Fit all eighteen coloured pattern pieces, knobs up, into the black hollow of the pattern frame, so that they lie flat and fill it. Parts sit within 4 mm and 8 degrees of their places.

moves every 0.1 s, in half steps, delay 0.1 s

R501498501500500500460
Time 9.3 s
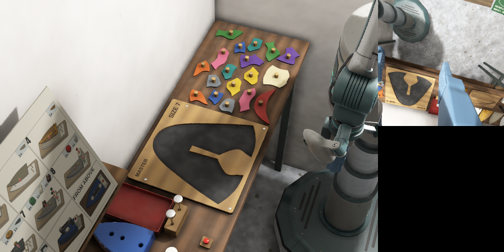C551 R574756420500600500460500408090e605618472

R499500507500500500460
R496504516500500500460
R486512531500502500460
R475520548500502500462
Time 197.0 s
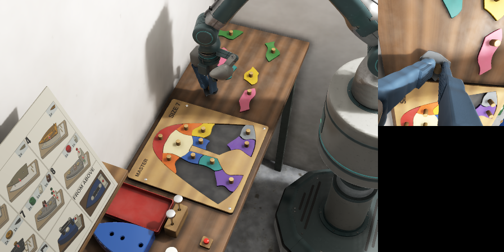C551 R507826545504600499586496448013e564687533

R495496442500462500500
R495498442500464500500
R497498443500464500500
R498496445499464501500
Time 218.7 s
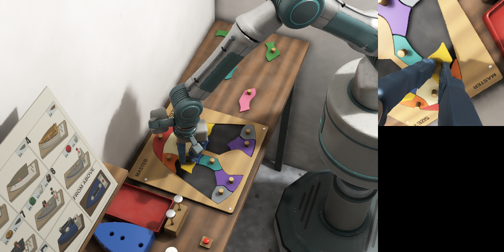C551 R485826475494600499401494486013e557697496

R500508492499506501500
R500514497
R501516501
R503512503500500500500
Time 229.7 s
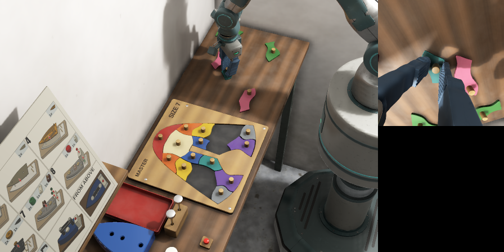C551 R521834578498600505456495589022e568689551

R501500499
hold
hold
R503498500500500500488
hold
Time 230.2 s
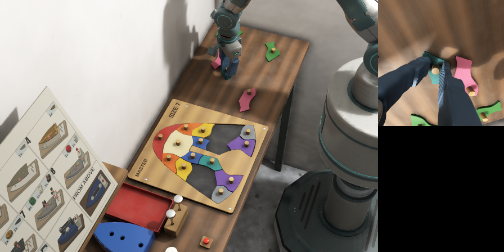C551 R521835578498600505456494589022e568689551

hold
hold
hold
R501498499500500500496
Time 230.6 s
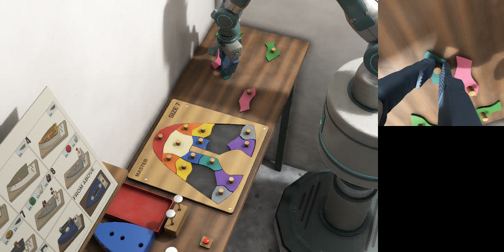C551 R521835578498600505456494589013e568689552

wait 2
R501496499
R500490500
R500480500
R501472499
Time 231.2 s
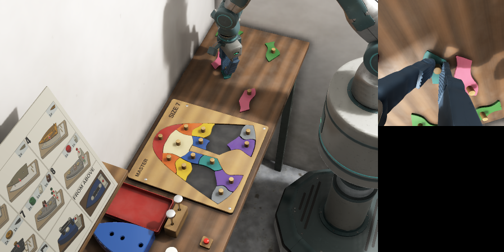C551 R521834578498600505456495589013e568689551

R503468497
R501468496
R499472493500496500500
R497480486501492499500
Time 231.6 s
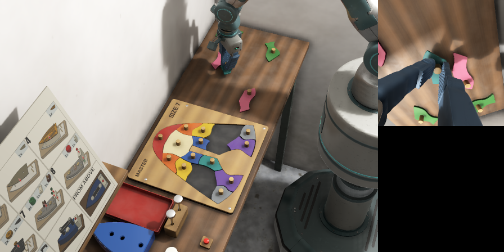C551 R521828578498600505456494589013e571685549

R493486473501484499500
R488492460501476499500
R484498451501470501500
R484500445501468501500
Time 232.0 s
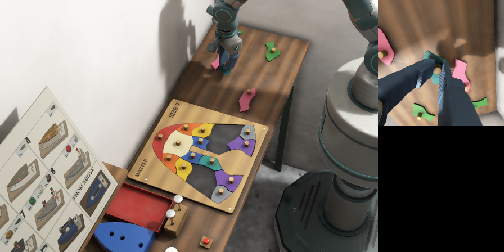C551 R519825572498600506445494584013e572684545

R485500441500466500500
R487500439500464500500
R488500441500464500500
R488500441501466501500
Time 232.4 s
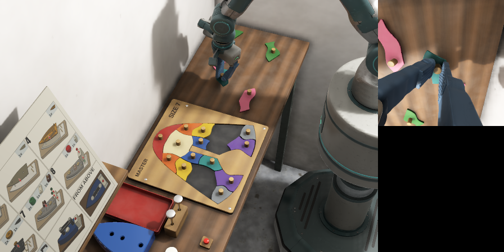C551 R515826560497600506426493567013e570683539

R487500439501466501500
R488500438500466500500
R488498438500466500500
R488496438499464501500
